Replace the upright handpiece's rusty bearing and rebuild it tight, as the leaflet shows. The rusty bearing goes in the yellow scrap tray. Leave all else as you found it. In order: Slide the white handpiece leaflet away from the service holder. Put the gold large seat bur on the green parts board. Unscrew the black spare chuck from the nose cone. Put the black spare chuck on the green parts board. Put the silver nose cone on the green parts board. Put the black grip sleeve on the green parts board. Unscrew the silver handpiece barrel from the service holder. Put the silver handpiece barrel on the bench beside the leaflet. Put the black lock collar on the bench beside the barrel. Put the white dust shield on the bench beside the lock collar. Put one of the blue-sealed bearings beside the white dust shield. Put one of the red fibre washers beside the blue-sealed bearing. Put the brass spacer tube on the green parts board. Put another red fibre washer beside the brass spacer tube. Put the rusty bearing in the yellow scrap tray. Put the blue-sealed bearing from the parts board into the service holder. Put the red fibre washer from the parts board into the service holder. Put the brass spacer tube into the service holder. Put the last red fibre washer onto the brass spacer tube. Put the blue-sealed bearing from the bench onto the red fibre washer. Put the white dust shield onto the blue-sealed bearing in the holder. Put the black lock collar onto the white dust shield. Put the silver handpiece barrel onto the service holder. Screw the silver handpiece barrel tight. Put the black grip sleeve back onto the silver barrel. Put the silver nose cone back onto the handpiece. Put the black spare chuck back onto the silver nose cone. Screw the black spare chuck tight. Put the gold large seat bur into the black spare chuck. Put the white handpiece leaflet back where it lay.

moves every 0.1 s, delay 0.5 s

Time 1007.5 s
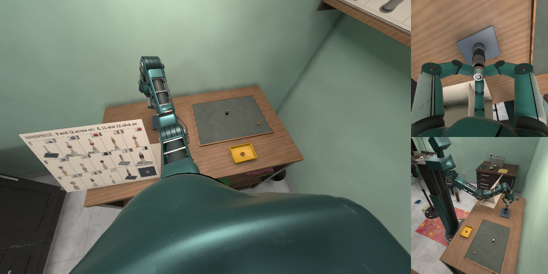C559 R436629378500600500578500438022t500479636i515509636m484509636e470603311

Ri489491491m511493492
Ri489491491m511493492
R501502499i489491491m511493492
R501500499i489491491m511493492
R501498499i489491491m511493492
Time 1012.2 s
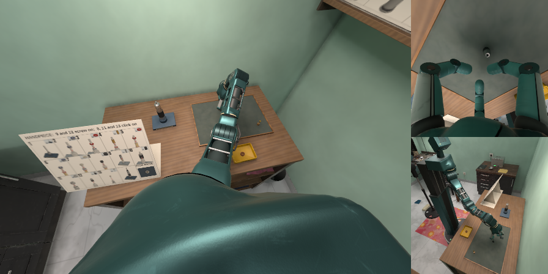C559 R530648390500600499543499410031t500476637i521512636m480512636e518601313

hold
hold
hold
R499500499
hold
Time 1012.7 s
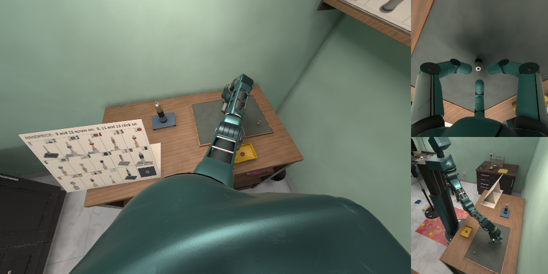C559 R533653391500600500542500409031t500476637i521512636m480512636e518602312

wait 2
R500507499
R500514498
R500520498
R500520499
R500516499
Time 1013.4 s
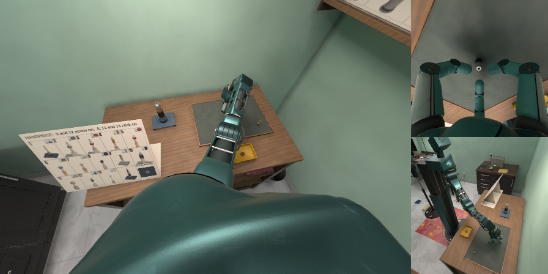C559 R533653391500600500542500409031t500476637i521512636m480512636e518602312

R500511499
hold
hold
hold
Rt500505500i496498500m504498500
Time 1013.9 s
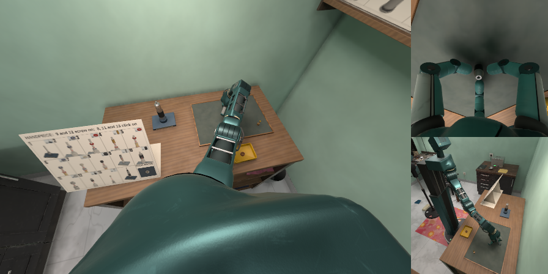C559 R532661391500600500542500409031t500476637i521512636m480512636e518602312

hold
Rt500505500i496498500m504498500
Rt500504500i496498500m504498500
Rt500503500i496498500m504498500
Rt500504500i496498500m504498500
Rt500499500i496498500m501500500
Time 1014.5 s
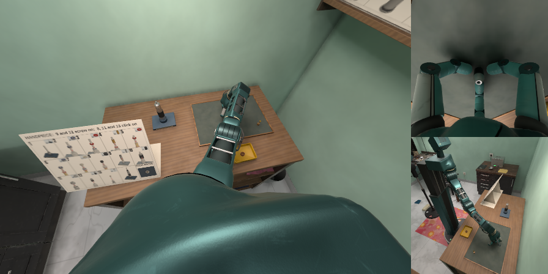C559 R532663391500600500542500409027t500479637i519511636m481511636e518602312

Rt500501498i498499498m502499498
Rt500505496i494496495m507496495
Rt500507495i492495493m510494493
Rm509495494
Rt500505497i493496495
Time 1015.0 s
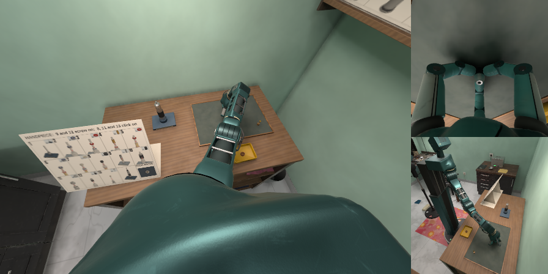C559 R532663391500600500542500409016t500483637i514508637m486508637e518602312

hold
hold
R499490498
R495479498500498500500
R483472496500493500500
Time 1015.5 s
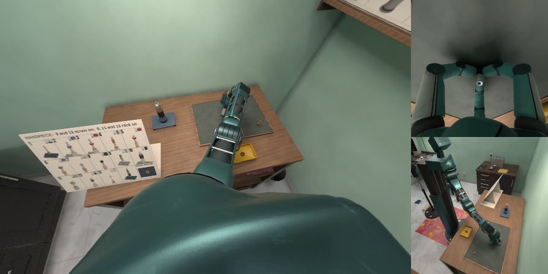C559 R532663391500600500542500409014t500484635i513508635m487508636e518602312

R471472495500488500500
R460475493500484500500t500506497i492495495m509495494
R455477493500481500500i491494494m510494493
R453478492499480500500t500507496i490494493m511493492
R454478492499480501500t500508495i489493492m512493491
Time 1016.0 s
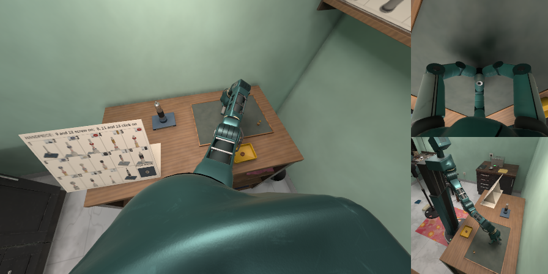C559 R530656391500600500545500411014t500484635i513508635m487508636e517604312

R454478492499480501500
R453479492500481501500
R453479493500481500500
R453478492500480500500t500505497i493496495m508495494
R454477492499480500500
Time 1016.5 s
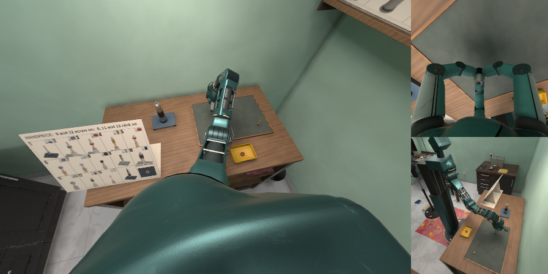C559 R508644388501600500571500430014t500485636i513507635m487508636e508606312

R454479492499481501500
R454479493500481501500
R453479492500480500500
R453478492500480500500
R453479492499481500500
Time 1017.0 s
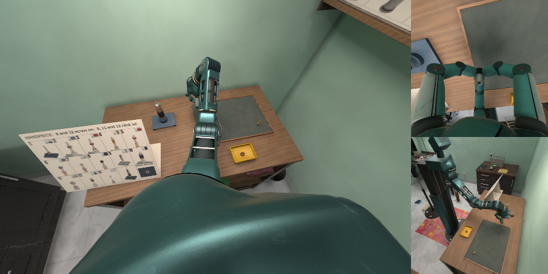C559 R484633384501600500591500459014t500484636i513507635m487508636e497603316

R454482492500481501500
R454487492500480501500
R457494492500481500500
R460498493500483500500
R469501495500487501500
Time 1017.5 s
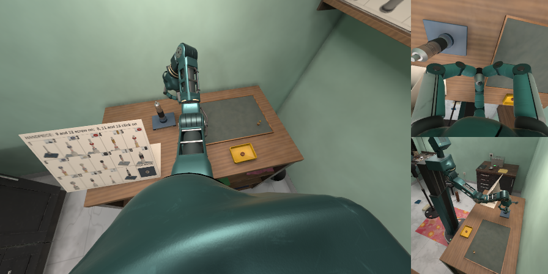C559 R459622381501600500600499492014t500484636i513507635m487508636e484594320

R480501496500492501500
R491501497500496500500i492495494m509494494
Ri493495495m508494494
Rm508494494
Rm508494494
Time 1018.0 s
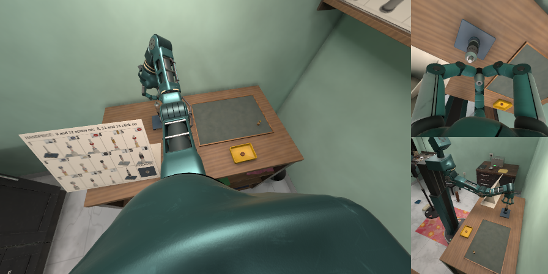C559 R438619378500600500597500523014t500484636i513507635m487508636e472583322

hold
hold
hold
R502499498
hold
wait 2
